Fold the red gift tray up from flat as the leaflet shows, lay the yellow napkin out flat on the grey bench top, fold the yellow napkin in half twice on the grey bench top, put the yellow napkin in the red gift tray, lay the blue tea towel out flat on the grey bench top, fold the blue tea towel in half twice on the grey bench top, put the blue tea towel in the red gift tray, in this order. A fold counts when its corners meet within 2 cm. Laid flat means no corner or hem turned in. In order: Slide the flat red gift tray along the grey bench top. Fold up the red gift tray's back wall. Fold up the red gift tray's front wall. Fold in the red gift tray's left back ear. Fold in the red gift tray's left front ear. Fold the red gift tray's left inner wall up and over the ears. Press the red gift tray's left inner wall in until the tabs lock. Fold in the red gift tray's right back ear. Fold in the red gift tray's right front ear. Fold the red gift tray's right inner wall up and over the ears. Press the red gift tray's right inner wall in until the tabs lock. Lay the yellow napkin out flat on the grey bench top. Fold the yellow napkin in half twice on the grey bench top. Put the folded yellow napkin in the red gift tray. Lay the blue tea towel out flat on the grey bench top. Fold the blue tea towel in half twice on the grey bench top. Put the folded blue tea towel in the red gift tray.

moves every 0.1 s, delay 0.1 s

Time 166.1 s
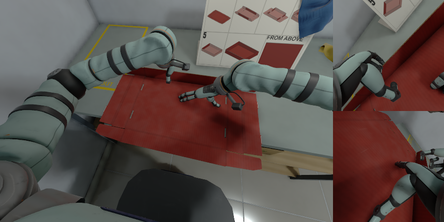C563 R532616313502600502403501523081t513468588i520617586m503627588e611557266 L504602339496598483476482405031t513488591i512425593m503464552e428569306 E512548

L499500492
L499500492
L499501492
L499501493
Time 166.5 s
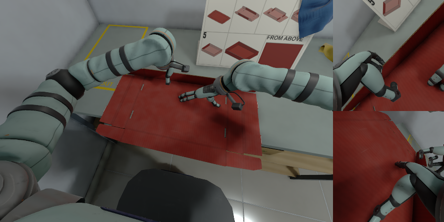C563 R532616313502600502403501523081t513468588i520617586m503627588e611557267 L503602337496598483476482405031t513488591i512425592m503464552e426569305 E512548

L499502493
L500503492
L500503493
L500502495
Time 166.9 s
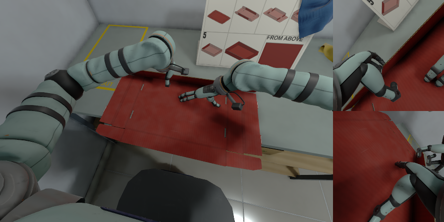C563 R532616313502600502403501523081t513468588i520617586m503626588e611557267 L503603335496598483476483405031t513488591i512426592m503464552e426569305 E512548

L500502496
hold
hold
hold
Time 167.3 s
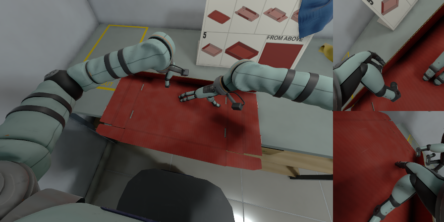C563 R532616313502600502403501523081t513468588i520617586m503626588e611557267 L503603334496598483476483405031t513488591i512426592m503464552e425569305 E512548

L501502499
L502502501
L502501504
L502501506
L502501506
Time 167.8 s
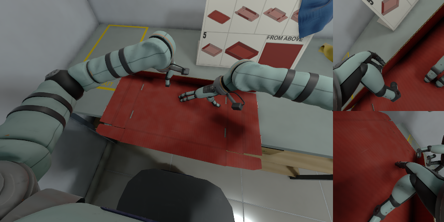C563 R532616313502600502403501523081t513468588i520617586m503626588e611557267 L503603336496598483476482405030t513488591i512428592m503464552e427569306 E512548

L502500506
L502500507
L502501508
L502501508
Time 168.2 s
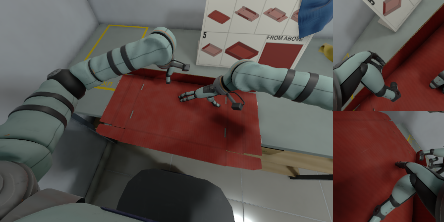C563 R532616313502600502403501523081t513468588i520617586m503626588e611557267 L504603340495598483476482405029t513488591i513430592m503464552e428569306 E512548

L502500507
L502500506
L502500504
L501500502
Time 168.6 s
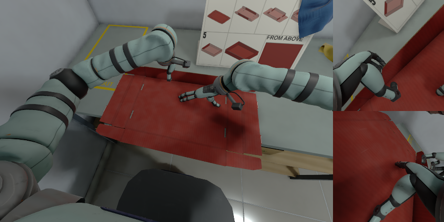C563 R532616313502600502403501523081t513468588i520617586m503627588e611557267 L505603343495598482476482405028t513488591i513431592m503464552e430569306 E512548

L500499501
hold
hold
L499499492
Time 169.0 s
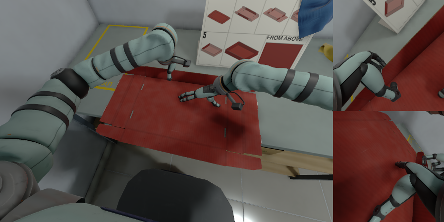C563 R532616313502600502403501523081t513468588i520617586m503627588e611557267 L505603343495598482476482405028t513488591i513431592m503464552e430569306 E512548

L498498485
L498499486501500500500
L498500489
L498501490501501500500
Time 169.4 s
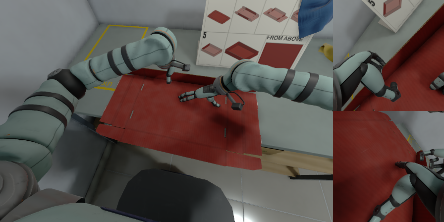C563 R532616313502600502403501523081t513468588i520617586m503626588e611557267 L504602338496599484476483404029t513488591i512429592m503464552e427569306 E512548

L498502490
L498503490501500500500
L498504491
L499505492500500500500
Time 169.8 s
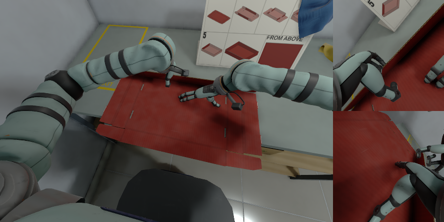C563 R532616313502600502403501523081t513468588i520617586m503627588e611557267 L503603335496599486475486404030t513488591i512428592m503464552e425569305 E512548

L499505493500500500500e499508496
L500506493500500500500
L500506494500500500500
L500506494500501500500
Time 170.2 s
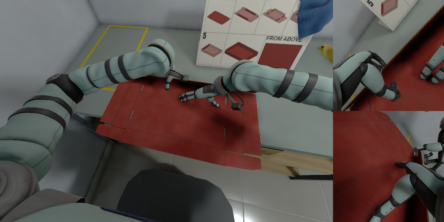C563 R532616314502600502403501523081t513468588i520617586m503626588e611557267 L503605333497599488476488404029t513488591i512428591m503464552e425572304 E512548

L499506495501501500500
L499506496
L499506496500500500500
hold
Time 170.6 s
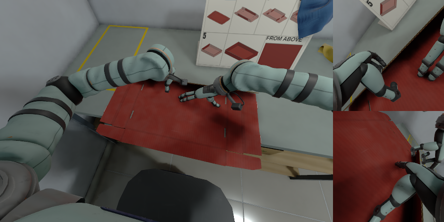C563 R532616314502600502403501523081t513468588i520617586m503626588e611557267 L503606332497599490475490404029t513488591i513429591m503464552e424573304 E512548

hold
hold
L500502501
L500500503498500501500
L501498506497500501500
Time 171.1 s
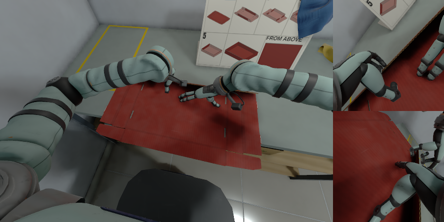C563 R532616314502600502403501523081t513468588i520617586m503627588e611557267 L502606332497600490475490404029t513488591i513430591m503464552e423573303 E512548

L501497510496500501500
L502498510
L502498510
L502498510
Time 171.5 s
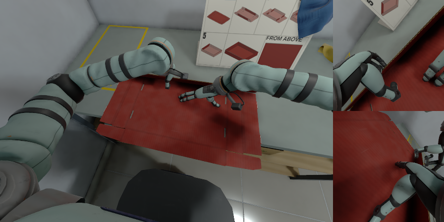C563 R532616314502600502403501523081t513468588i520617586m503627588e611557267 L503604336496599487475486404028t513488591i513431591m503464552e426571305 E512548

L502498511
L502498512
L502499512
L502499509
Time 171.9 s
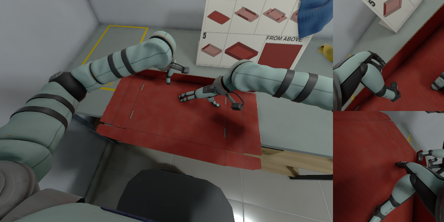C563 R532616314502600502403501523081t513468588i520617586m503627588e611557267 L504604341496599486475486404027t513488591i513432592m503464552e428570306 E512548

L502499506
hold
hold
hold
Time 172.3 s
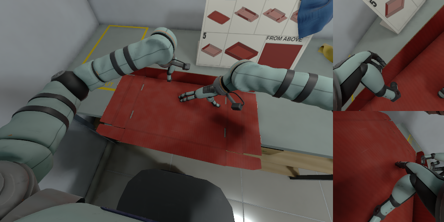C563 R532616314502600502403501523081t513468588i520617586m503627588e611557267 L505604343496599486475486404027t513488591i513433592m503464552e429570306 E512548

hold
L501500501
L501500502
hold
hold
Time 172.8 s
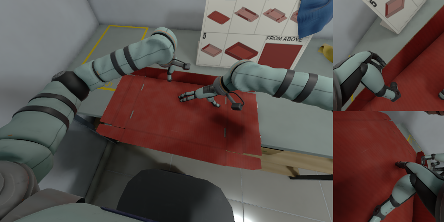C563 R532616314502600502403501523081t513468588i520617586m503626588e611557267 L505604344496599486475486404027t513488591i513433592m503464552e429570306 E512548

L500500500
hold
L500500499
L499500493
L497500486
L497501485
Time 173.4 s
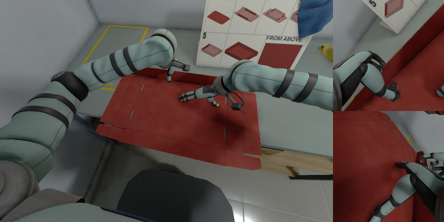C563 R532616314502600502403501523081t513468588i520617586m503627588e611557267 L505604342496599487475486404028t513488591i513431591m503464552e428571306 E512548

L497502487
L497503488500500500500
L497504489
L497506490
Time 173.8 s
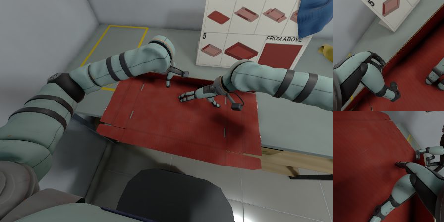C563 R532616314502600502403501523081t513468588i520617586m503627588e610557267 L503605336497599488475487404029t513488591i513430591m503464552e425571305 E512548

L498507491500500500500
L498508492
L498508493
L498508494500500500500
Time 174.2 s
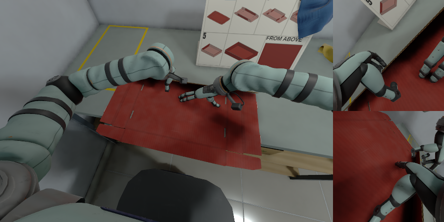C563 R532616314502600502403501523081t513468588i520617586m503627588e610557267 L502607333497599489475488404028t513488591i513430591m503464552e424573304 E512548

L498509495
L498509496
L498509497
L498510497499500501500
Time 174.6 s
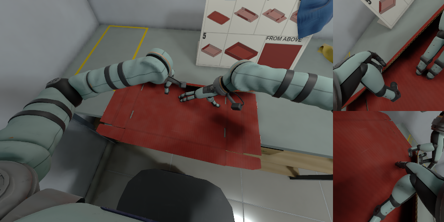C563 R532616314502600502403501523081t513468589i520617586m503627588e610557267 L502608332498600490475490404029t513488591i513429590m503464552e423574303 E512548

L498511496
hold
hold
hold
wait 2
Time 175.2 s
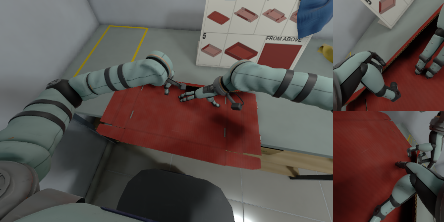C563 R532616314502600502403501523081t513468589i520617586m503627588e610557268 L502608332498600492475492403029t513488591i513428589m503464552e422575303 E512548

L499507500
L500504502
L500500505
L501496508
L501493510
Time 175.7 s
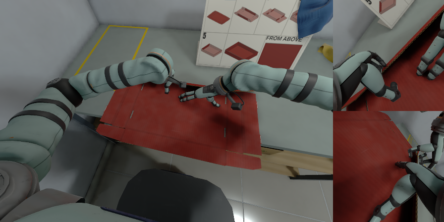C563 R532616314502600502403501523081t513468588i520617586m503627588e610557267 L502607333497600491475490404027t513488591i513432590m503464552e423573304 E512548

L502492511
L503493512
L504494513
L504496514
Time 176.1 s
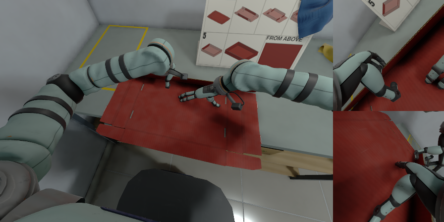C563 R532616314502600502403501523081t513468589i520617586m503627588e611557267 L503604338497599489475489404028t513488591i513431592m503464552e426571305 E512548

L503498514
L503499511
L502500508
L501500505
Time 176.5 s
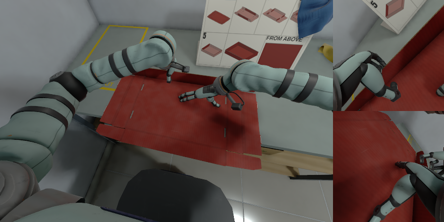C563 R532616314502600502403501523081t513468589i520617586m503626588e611557267 L505604343497599489475489404027t513488591i513433592m503464552e428571306 E512548

hold
hold
hold
R502508500 L501491501
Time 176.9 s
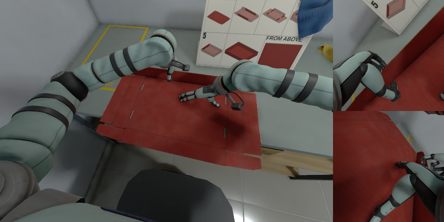C563 R532616314502600502403501523081t513468589i520617586m503626588e611557267 L505604344497599489475489404027t513488591i513433591m503464552e428571306 E512548

R502505500 L500483502500501500500
R502500500i502501498m501498502 L496481500500506500500
R501496499i504505494m501497504 L493483496501511499500
R500494496i504504494m502496504 L489488492501515499500
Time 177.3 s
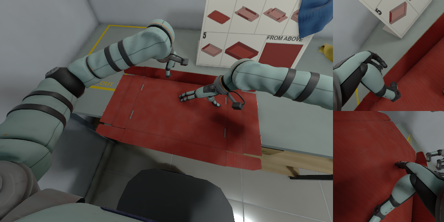C563 R532615313502600501403502523081t513468589i522617585m504626589e611556266 L503596343497599490467490406027t513488591i513433591m503464552e425567305 E512548

R498494491i501500499m501494506 L486492490501517499500
R497496488i499498503 L486495489500518499500
R500499501500500500500m500499500 L504499500500495500500
Rm499503496
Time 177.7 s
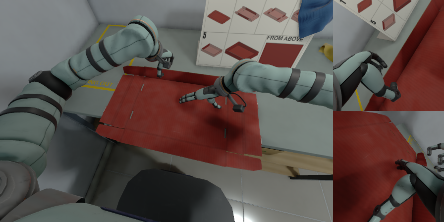C563 R532614312503600501403503524081t513468589i523619584m505621594e612555266 L501595341497600492455491411027t513488591i513433591m503464552e421567304 E512548

Rm499504496
hold
hold
Le500497501
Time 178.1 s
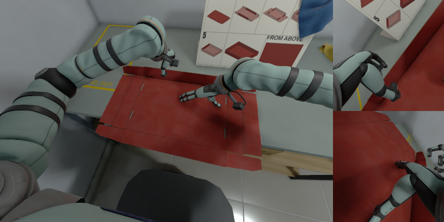C563 R532614312503600501403503524081t513468589i522618585m504625590e611555266 L501595341497600492459491409027t513488591i513433591m503464552e422566304 E512548

Le496479505
Le493462507
Le495456506
Le498456504
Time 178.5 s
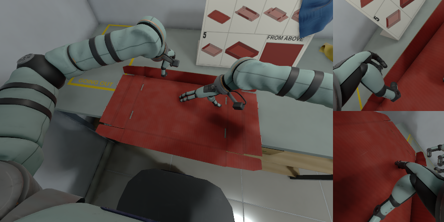C563 R532614312503600501403503524081t513468589i522618585m504625590e611555266 L501595341496600492459491409027t513488591i513433591m503464552e419552306 E512548

Le502457503
Le505458502
Le508460500
Le511461498
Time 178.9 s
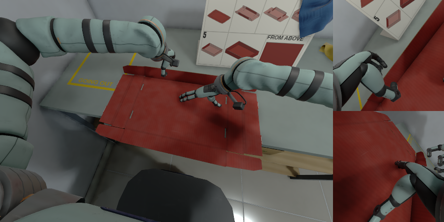C563 R532614312503600501403503524081t513468589i522618585m504625590e611554266 L501595341496600492459491409027t513488591i513433591m503464552e420533307 E512548

Le515462497
L500499498499501500500e517463496
R498497494 L496498496500505500500e507476496
R496493488500500501500 L490496493500510500500
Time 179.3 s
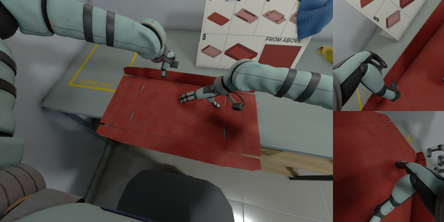C563 R532614311503600501403503524081t513468589i522618585m504625590e611555266 L501595341497600492456491411027t513488591i513433591m503464552e425517305 E512548

R495492485 L487496492500514500500
R495489484501499501500 L487493491500515499500
R495493483 L487495488500514499500
R496496485 L487495489500514499500
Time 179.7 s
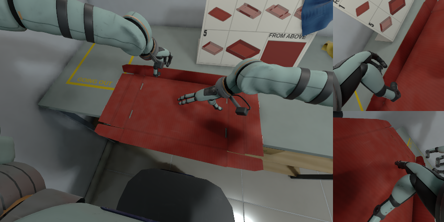C563 R530609304502600502403501523081t513468589i522618585m504625590e614552264 L495592336496600493438492422027t513488591i513433591m503464552e415517301 E512548

R497499487 L487496490500516499500
R497500488499500500500 L486496491500517499500
R497500489 L485495490500517499500e483500490
R497502490 L485495489500518499500
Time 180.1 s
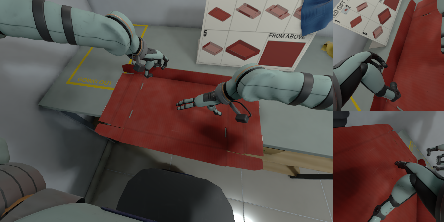C563 R528610299502600502403501523081t513468589i522618585m504625590e614552263 L489591332496600495420494440027t513488591i513433591m503464552e406518296 E512548

R498504491 L486495488500518499500
R499506495 L487496489500518499500
R500504499 L487496491501518499500
L486496491501518499500
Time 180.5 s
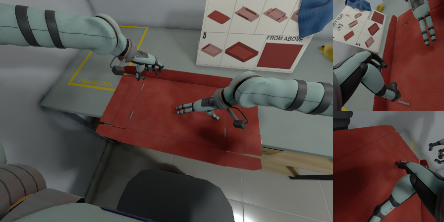C563 R528613298502600501403501523081t513468589i522618585m504625590e614554263 L482590328497600497407496464027t513488591i513433591m503464552e399521292 E512548

L486495489500518499500
L487495488500518499500
L487495488501518499500
L486495489501518499500
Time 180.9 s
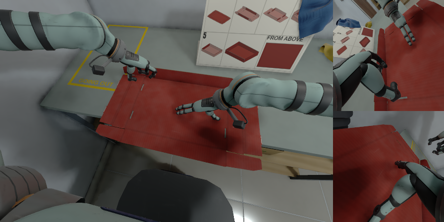C563 R528613298502600501403501523081t513468589i522618585m504625590e614554263 L476588324498600499400498491027t513488591i513433591m503464552e393524288 E512548

L486496489500518500500
L487496489500518500500
L490496487501518500500
L494499484502518501500
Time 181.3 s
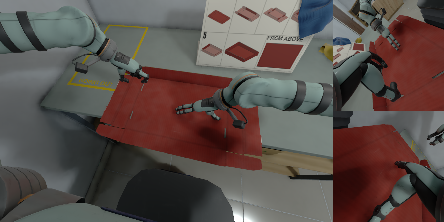C563 R528613298502600501403501523081t513468589i522618585m504625590e614554263 L470587319499600501402499518027t513488591i513433591m503464552e390525285 E512548

L499501482502517502500e503499503
L503503480503517503500
L505504478504517504500
L506504477504517504500
